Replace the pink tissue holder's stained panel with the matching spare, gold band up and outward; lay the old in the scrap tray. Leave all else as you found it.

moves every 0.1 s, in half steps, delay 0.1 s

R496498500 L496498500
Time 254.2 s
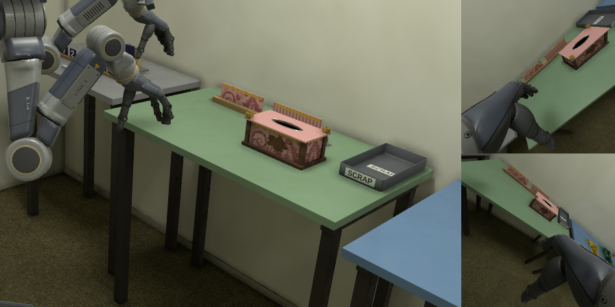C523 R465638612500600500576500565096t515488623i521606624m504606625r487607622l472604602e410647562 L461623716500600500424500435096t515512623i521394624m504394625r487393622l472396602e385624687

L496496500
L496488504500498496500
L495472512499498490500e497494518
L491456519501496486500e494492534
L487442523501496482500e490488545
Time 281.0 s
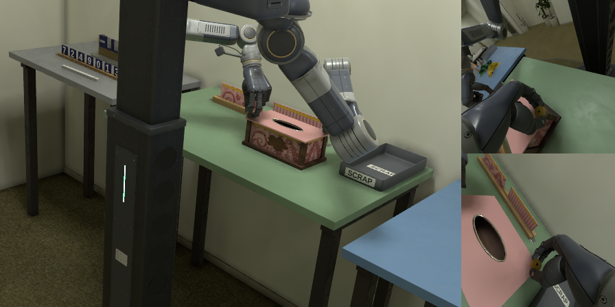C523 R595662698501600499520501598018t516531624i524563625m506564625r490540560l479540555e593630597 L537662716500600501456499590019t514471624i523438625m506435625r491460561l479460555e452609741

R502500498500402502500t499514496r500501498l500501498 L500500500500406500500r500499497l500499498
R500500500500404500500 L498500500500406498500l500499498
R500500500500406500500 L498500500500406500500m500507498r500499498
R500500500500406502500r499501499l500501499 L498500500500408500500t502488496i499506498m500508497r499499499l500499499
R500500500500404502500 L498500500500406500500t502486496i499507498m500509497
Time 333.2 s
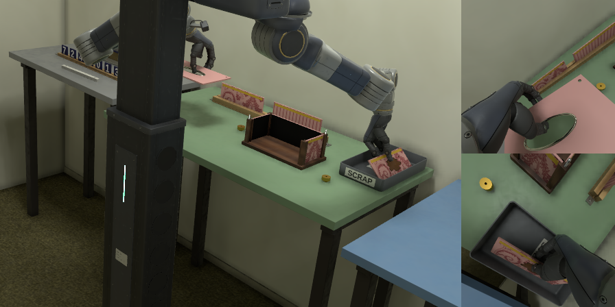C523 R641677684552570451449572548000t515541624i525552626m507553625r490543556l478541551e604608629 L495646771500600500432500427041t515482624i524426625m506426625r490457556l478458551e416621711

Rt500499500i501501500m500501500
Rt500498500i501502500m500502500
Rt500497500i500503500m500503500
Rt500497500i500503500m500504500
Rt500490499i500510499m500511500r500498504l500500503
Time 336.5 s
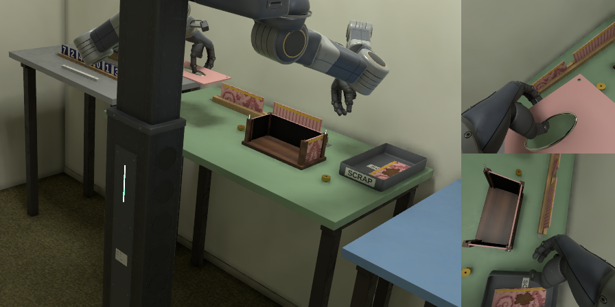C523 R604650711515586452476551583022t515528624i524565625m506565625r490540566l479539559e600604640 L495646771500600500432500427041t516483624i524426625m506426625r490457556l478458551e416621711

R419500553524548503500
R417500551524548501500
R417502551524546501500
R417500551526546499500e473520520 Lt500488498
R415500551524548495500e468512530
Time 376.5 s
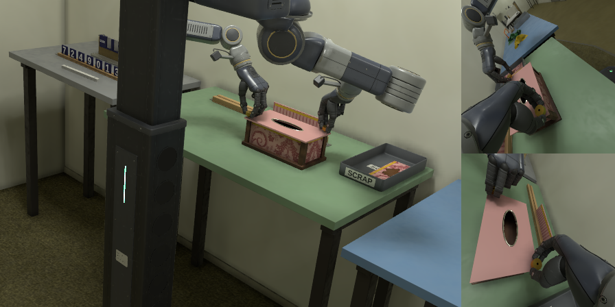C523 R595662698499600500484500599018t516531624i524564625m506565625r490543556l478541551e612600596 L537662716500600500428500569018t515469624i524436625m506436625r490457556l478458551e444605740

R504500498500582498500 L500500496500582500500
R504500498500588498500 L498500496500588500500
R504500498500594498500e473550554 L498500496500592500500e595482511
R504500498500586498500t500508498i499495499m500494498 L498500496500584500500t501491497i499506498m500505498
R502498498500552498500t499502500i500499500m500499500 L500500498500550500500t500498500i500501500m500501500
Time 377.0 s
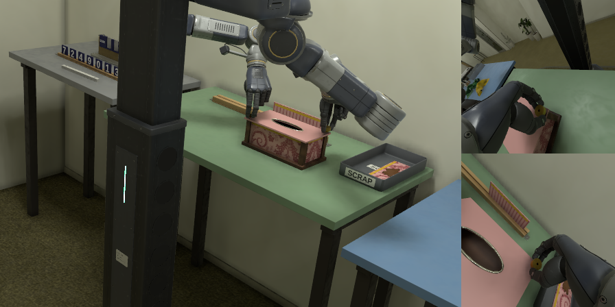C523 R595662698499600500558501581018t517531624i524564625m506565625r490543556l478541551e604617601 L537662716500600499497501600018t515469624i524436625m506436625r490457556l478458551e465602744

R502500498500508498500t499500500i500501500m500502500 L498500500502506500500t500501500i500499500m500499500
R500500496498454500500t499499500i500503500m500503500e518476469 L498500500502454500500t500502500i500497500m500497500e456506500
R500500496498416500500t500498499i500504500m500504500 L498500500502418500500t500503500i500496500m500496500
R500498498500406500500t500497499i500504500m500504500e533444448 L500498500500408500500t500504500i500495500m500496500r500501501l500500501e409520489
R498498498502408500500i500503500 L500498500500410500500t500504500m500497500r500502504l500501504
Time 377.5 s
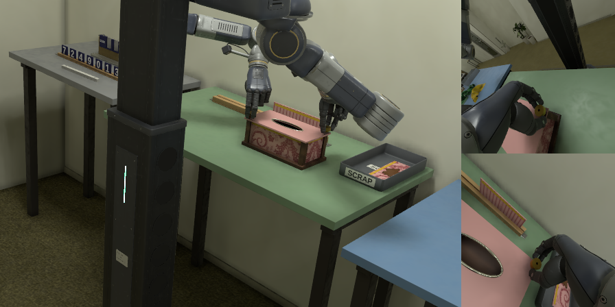C523 R595662698500600499551501586024t516529624i524567626m506568625r490543556l478541551e605616600 L537662716500600500487500599024t515472624i524433625m506433625r490457556l478458551e462603743

R500498498502414500500t499497501r500500503l500499501 L498498498500416500500r500501503l501503504e423510482
R502498500502420502500t499497501i500501500r500500504l501498505 L498498498500422500500r500501506l500501504
R502496502502424502500r500498506l501499504e515466515 L498498498500426500500l500500503
R502496502504426502500r500499504l500499503 L500500498500426500500l501500503
R500496500502426500500r500497504l500500502 L500500498500426500500t501501500r500500502l501500502
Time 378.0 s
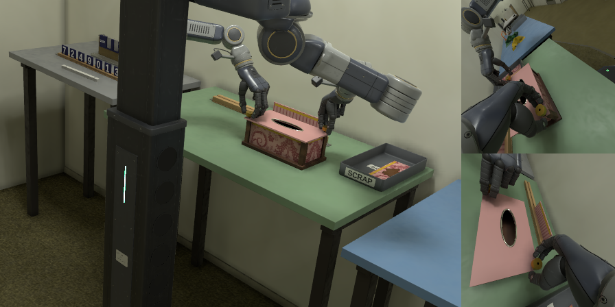C523 R595662698500600499469501595031t516524624i524570626m506570625r490542561l479540555e611603598 L537662716500600500418500557031t514476624i524430625m506430625r490459563l478460556e439605738

R498498498502422500500r500498503 L498500498500424500500r500500502l501500502
R498498500502420500500r500499503l501500502e498500564 L498500496500420500500r500500502
R500500500500416500500t499505500i500494500m500495500l501499503 L498500498500416500500t500496500i500505500m500505500r500501502l500500502
R500498498500408500500 L500498500500410500500
R498498498500404500500t500505500i500494500m500495500l500500502e486474603 L500498502500404500500i500505500m500505500
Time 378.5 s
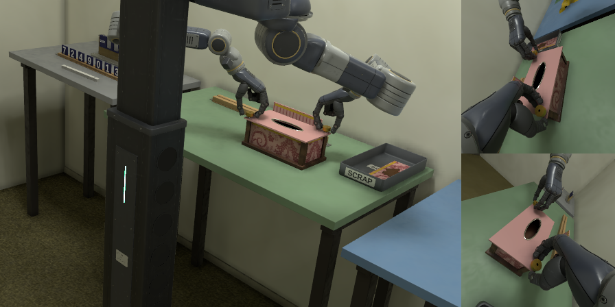C523 R595662698500600500417500556029t515525624i524569626m506569625r490540566l479539558e611603611 L537662716500600500400500494030t515476624i524431625m506431625r490459566l479461559e434613732

R498500498502404500500t500501500i500498500m500499500 L500498502500400502500t500497500i500504500m500504500
R500498498502420500500t500506498i499497499m500498499r500500499l500500499 L498500500502418502500t500500501i500503500
R500500498500456498500t501512497i499495498m500496498r500500497l500500497 L498500498502456502500t501497499m500501499r500500499l501500499
R500500498500506498500t501516496i499494498m500494498l501500497 L498502498502506502500t502491497i499503498m500503498r500500497l501500498
R498500498498556498500t500514496i499493498r500500497l501501497e517512445 L498502500500556502500t502485496i499506498m500505498l501500497
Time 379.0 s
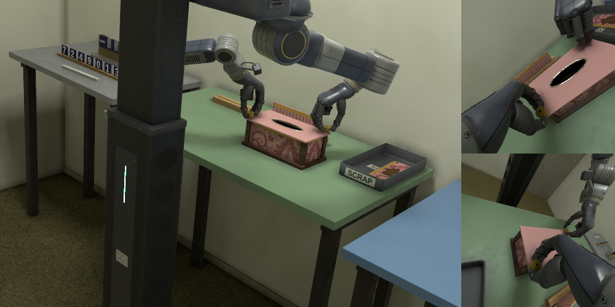C523 R595662698499600500401499487020t516529624i524563625m506564625r490540565l479539558e606599632 L537661716501600499429500429022t514474625i524437626m506437625r490460566l478461560e446633720

R498500498498588498500t500515496i499492498m500493498r500500497 L498500500500588500500m500505498r500500497
R498500498500598500500t500512496i499494498m500494498r500500497l500500498e520522399 L498500498500598500500t500486496i499506498r500500497l501500497
R500498498502594500500t501510498i499495499m500496499r500500497l500500498 L498500498500596500500i499508498m500505498r500500497
R500498498500588500500i499496499r500500497l500501498e507510417 L498500500500588500500t500487497m500506498r500500497l500500498
R500498498500584500500l500501498 L498500500498582498500r500499497l500500498e514426543
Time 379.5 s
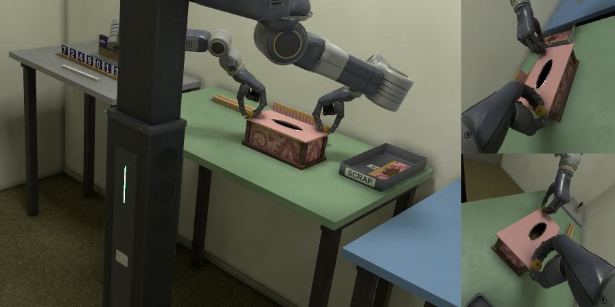C523 R595662698500600500421500562019t514530624i524562625m507564625r490540560l479540554e611604607 L537662716499600500400499502018t515471623i524437625m506438624r490460561l479460555e435607736

R500500498500580500500t502510497m499495498r500501498l500501498 L498500500498580498500
R500500498500578500500 L498498502500580498500r500499498l500499498
R500500498500578500500t503511497i499494498m500494498r500501499l500501499e492514466 L498498500500580500500
R498500498500580500500t503509497m500494498r499501499l500501499e471562476 L498500500500582500500
R500500498500582500500t502511497i499493498m500493498e459584490 L498500500500584500500t500489497m500507497r500499499l500499499
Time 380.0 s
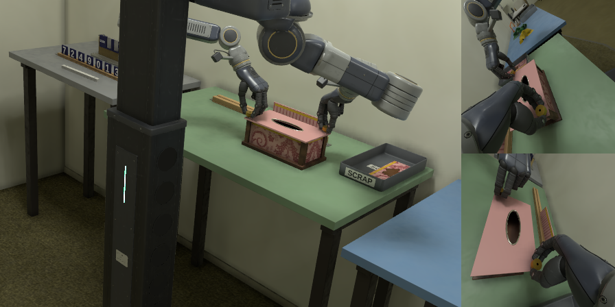C523 R595662698500600500477500597018t515530624i524563625m506565625r490541557l478541552e611604596 L537662716500600500422500563018t515470624i524436626m506438625r490459558l478459553e442601741

R500498498500588500500t502510497i499494498m500494498r500501499 L498500500500588500500
R500498498498592500500t502512497i498493498m500493498r500502499 L498500500500594500500
R502498500498596498500t502511497 L498500500498596500500i498509497r499499499l500499499e599486511
R502498500500592498500t502509498i499495499m500495498 L498498500498590500500t500491498i499507498m500505498l500500499
R502498500500560498500t500503499i500498499m500499499r500499500 L498498500500558500500t500497499i500502499m500502499r501500500l500501500
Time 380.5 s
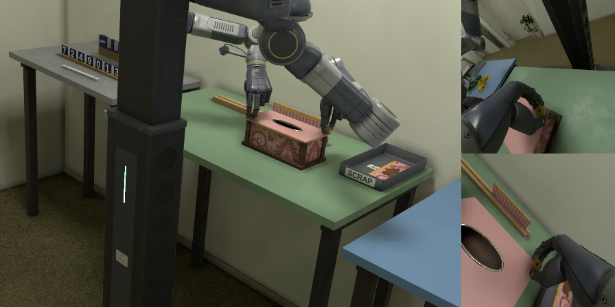C523 R595662698499600500555501583018t516530624i524562625m506564625r490543556l478542551e601622600 L537662716500600500494500600018t515470624i524437625m506438625r490458557l478458551e464600744

R500498498500516498500t499500500i501501500m500502500 L498500500502516500500t500501500i500499500m500499500r501501501l500501501
R500498498500464498500t499499499i500503500m500503500 L498500500502464500500t500502500i500498500m500498500e468500502
R500500498500422500500t500498499i500504500m500504500 L498500500500422500500t500503500i500497500m500497500
R500500498500406500500t500497500i500505500m500505500e535450446 L498498498500404500500t501504500i500496500m500497500
R498498498500404500500t499496500i500505500r500499502l500498504 L498498498500404500500i500495500m500496500r500501502l501501503
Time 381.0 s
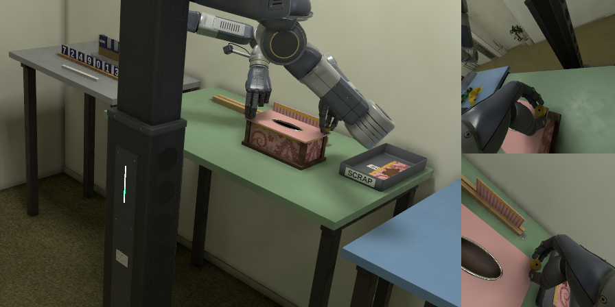C523 R595662698500600500553500585024t516527624i524565625m507567625r490542556l478542551e601622600 L537662716500600500491500600024t514473624i524434625m506434625r491459557l478459552e463600744

R500498498500410502500t499497500r500499506l500499503 L500498498498410500500t501502500i500497500r499501506e419506484
R500498500502416502500t500499500r500499505l501498505 L500498498498416500500
R500498500504416502500l500500503 L498498500500418500500t500501500r500501503l500500502
R500496500502416502500r500500502l500500503 L498498498500418500500r500500502
R500496500502416500500r500500502l500500502 L498498496500418500500r500500502l500500502e457522474
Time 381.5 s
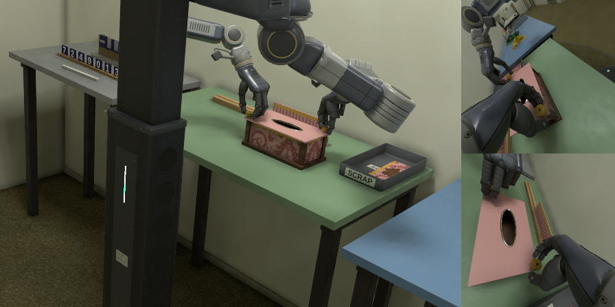C523 R595662698500600499474501597032t515523624i524570625m507570625r490541561l478540556e609609596 L537662716499600500420500560031t515476624i524429625m506430625r490460563l478460555e442602740

R498498500502416500500r500500502 L498500496500418500500r500500502e468548466
R498498498502418500500t500501500i499498500m500498500r500500503l501499502 L500500498500418500500t500499500i499503500m500502500r500500502l501501503
R500498498500414500500t500504500i499496500m500496500 L500498500500412500500t500496500i499506500m500505500
R500500498500406500500i500496500m500496500r500500502 L500498500502406500500
R498500500500402500500t500503500i500496500m500496500e484468607 L500500500502402502500t500497500i500505500m500505500
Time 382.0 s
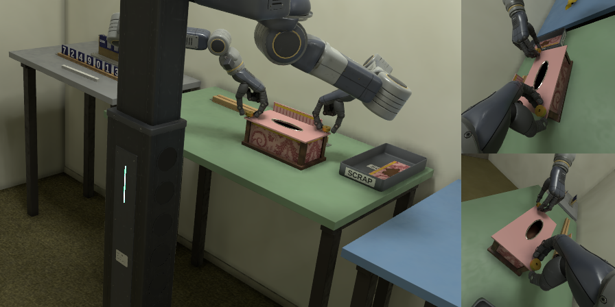C523 R595662698500600500413500550028t515525624i524568625m507568625r490540565l479539559e609606612 L537662716500600499401500487027t515475624i524432626m506432625r490460566l479461559e434614731

R498498498500406500500t500503500i500496500m500496500 L500500502500404502500t500497500
R500498498500436500500t500503500 L498500500502434502500t500497500
R500498498500472500500t499500500i500499500m499500500 L498500498502470502500t501496499i500502499m500501499
Rt500505499i499497499m500498499r500500499l500500499 Lt502490497i499505498m500504498r500500498l500500498
Rt500511497i499494498m500495498r500500497l500500497 Lt503485496i499508497m500506497r500500497
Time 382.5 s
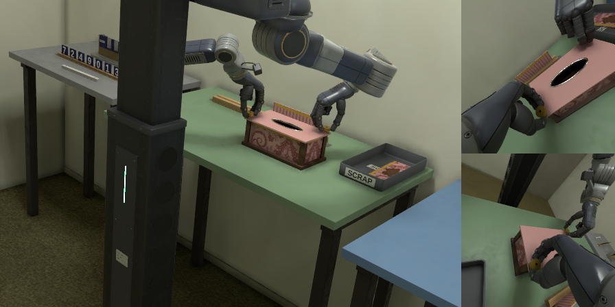C523 R595661698499600500401499486021t516528624i524564626m506564625r490540566l479539559e605601633 L537661716500600499430500429021t514473624i524437626m506437625r490460566l479461559e446633720

Rt501515496i499493498m500494498l501500497 Lr500500497l501500497
Rt501513496i499493498r500500497 Li499508498m500506498r500500497
Rt501514496i499492498m500494498r500500497l501501498 Lr500500497l501499498
Rt501510498i499494499m500495499l501500498 Lt503486496m500505499r500500497l500500498
Rt501509498r500500497l500500498 Lr500500497l500500498
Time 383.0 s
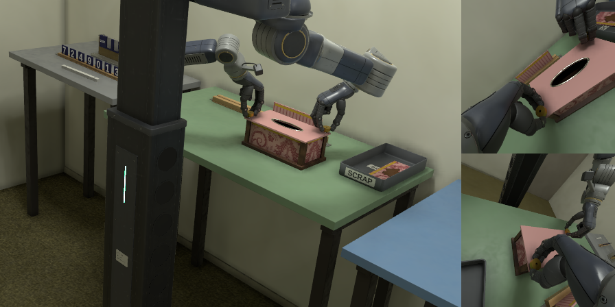C523 R595662698499600500401499486018t515530624i524564625m506563625r490540562l479539556e605601633 L537662716500600500430500428018t514472624i524438625m506439624r490460562l479461556e446633720

R500500496l500500498
R502500496m500496498r500501497l500500498 Lr500499497l500499498
hold
Rt501511497i499494498m499495498l500501499
Rt501513497i499493498m499494498r499501498l500501499 Lr499499499l500499499
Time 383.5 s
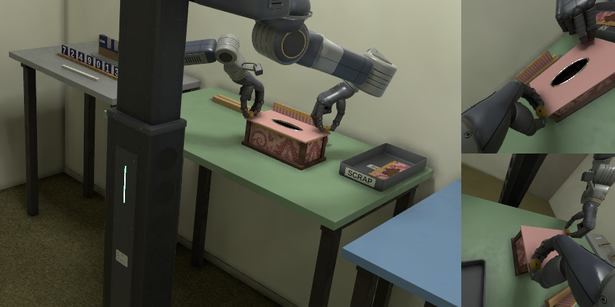C523 R595661698499600500401499486019t515530624i523563626m506563625r490541558l479539553e605601633 L537662716500600500430500429018t514471624i524438625m506439625r490460557l479460552e446633720

R500500496500514500500t502514496i499492498m500493498l500501499 L500500498500516500500
R500500496500552500500i499492497r500501499l500501499e519512447 L500500498500552500500
R500500496500584498500m500493497r500502499 L500500498500584500500t503486496r500498499l500499499
R500500496500596500500l500501499 L498500496500596500500
R500500496502596500500e509528401 L498500496498594498500
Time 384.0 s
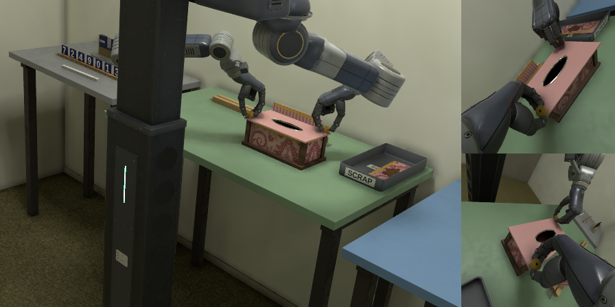C523 R595662698500600499407500537018t515530624i524563625m506563625r490543556l478541551e609606617 L537662716499600500403499474018t516471624i524437625m506439625r490458556l478458551e436619729

R500498498502590500500 L498500496498588498500
R500498498500584500500 L498500498500584500500
R500500498500584500500e499508438 L498500498500582500500e528450535
R500500496502582500500e495510446 L498500498498580498500
R498498496502582500500e474548461 L498500498498582500500t499488497i498510497
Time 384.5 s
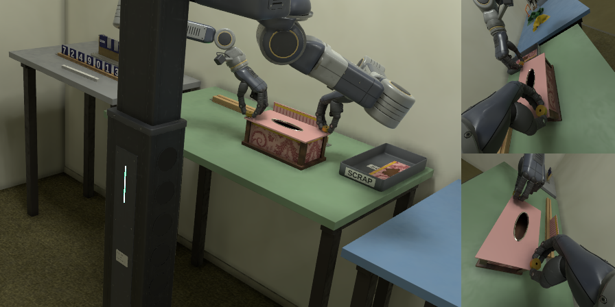C523 R595662698500600499455500589018t516530624i524564625m506563625r490543556l478542550e609608600 L537662716500600500410500543018t517470624i524436626m506438625r490457556l478458551e438601739

R498498498500586500500e463564478 L498500498500586500500
R500500498500590500500 L498500498500592500500
R498500498500594500500 L496500498500596500500
R498498500500596500500 L496500498500596500500e597490515
R500498500500598498500 L496500500500598500500
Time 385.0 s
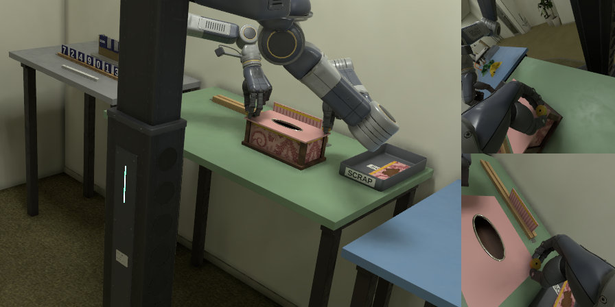C523 R595662698499600500543500590018t516530624i524564625m506563625r490543556l478542550e599624597 L537662716501600499480501598018t515471624i524437626m506438625r490457556l478458551e460601744

R500498500500584498500t501508498i499495499m500496499 L496500500500584500500t500492498i499506498m500504498
R500498500500548498500t500502500i500499500m500499500 L498500500500546502500t500499500i500501500m500501500
R500498500498500500500t500499500i500502500m500502500 L496500500502500502500t500501500i500499500m500499500e506492502
R498500498498448500500t500499500i500504500m500503500e520478465 L496500500502448500500t500502500i500497500m500498500e450502501
R498500498500414500500t500498499i500505500m500505500 L496500500502414500500t500503500i500497500m500497500
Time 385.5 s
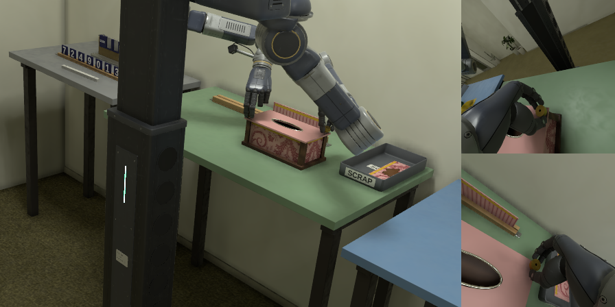C523 R595662698499600500568501573022t516527625i524565625m506563625r490543556l478542550e595629604 L537662716500600500510500599021t515472624i524435626m506436625r490457556l478458551e470599745

R498498498502402500500t500497499i500504500m500505500 L498500500500402500500t501505500i500494500m500494500r500501501l500501501e403518489
R500498498502402500500 L498498498500402500500t500503500i500496500m500494500r500503503
R500498498502406500500t500498500m500502500r500499502l500499501 L500498498500406500500m500496500r500502506l501502505
R500498500502410502500i500501500r500498506l501498505 L500498498500410500500m500499500r500501504l501501503e429498484
R500498500502414502500m500501500r500498504l500498504 L498498498500412500500r500500503l501501506
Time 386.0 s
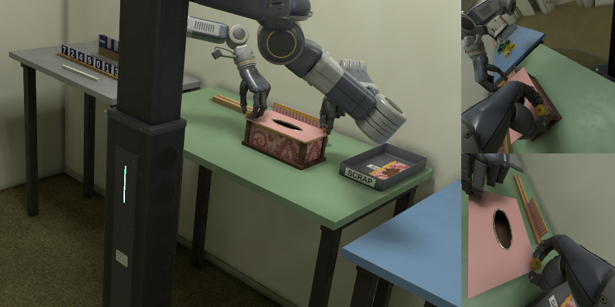C523 R595662697500600499480501598030t516524624i524569625m506569625r490542558l478540552e606614596 L537662716499600500424499565032t515476624i524429626m506429626r490460561l478460555e443602741

R500496500502414502500r500498506l501499506 L498500496500416500500r500500502e451512479
R498496500502416500500r500499505 L498500496500418500500r500500502l500501504e462542468
R498498500502418500500l501500504 L500500498500418500500r500500502
R498500498500416500500t499503500i500496500m500496500r500500502 L500498498500416500500t500496501i500507500m500506500r500500503
R498498498500408500500 L500498500500408500500
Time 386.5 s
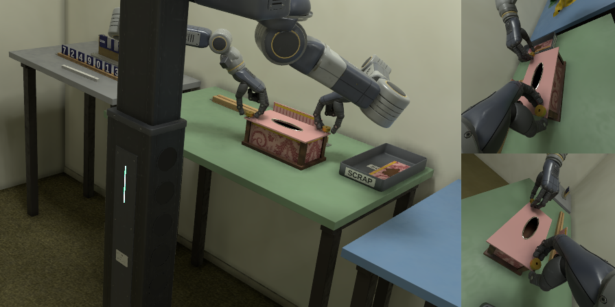C523 R595662698500600500421500561031t516524624i524570625m506570625r490540565l479539559e608610607 L537662716499600499400499501031t515476624i524430626m506429626r490460564l478461559e435608735

R498498500500404500500t500503500i500496500m500496500r500500501e492464603 L500498502502402500500t500496500i500507500m500506500
R500498500502404500500t500503500i500496500m500496500 L500498502502402500500i500503499m500501499
R500498498502420500500i500496500 L498500500502420500500t500493498i499504499m500503499r500500499l501500499
R500500496500458500500t500503500i500501500m500501500 L498500498502456502500t501486496i499506498m500505498r500500497l501500497
R500500496498506498500t500501500i499499500m500499500e502496498 L498502500502504502500t502483495i499507498m500507498
